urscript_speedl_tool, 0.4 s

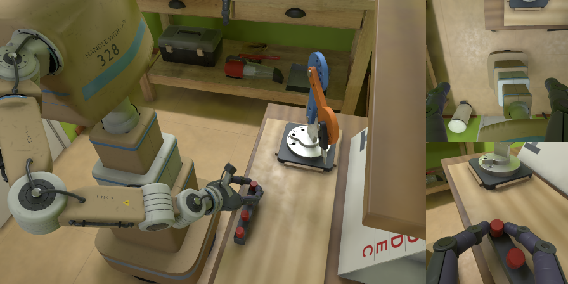R 33 732 510, 62 53 57, 68 0 -73, 16, tips 0 -17 146, 0 16 147. L 15 425 862, 0 100 0, -30 0 -96, 126, tips 0 75 146, 0 -74 147. Base. Camera 788, -7 74 67, 100 9 0

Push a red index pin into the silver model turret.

speedl(in_tool([0.045, 0.001, -0.027, 0.00, 0.00, 0.00]), a=5) # right
rq_move(252) # right
set_thumb([0.000, 0.000, 0.000]) # right
set_index([0.000, 0.000, 0.000]) # right
speedl(in_tool([0.000, 0.000, 0.000, 0.00, 0.00, 0.00]), a=5) # left
rq_move(0) # left
set_thumb([0.000, 0.000, 0.000]) # left
set_index([0.000, 0.000, 0.000]) # left
set_base([0.000, 0.000, 0.000])
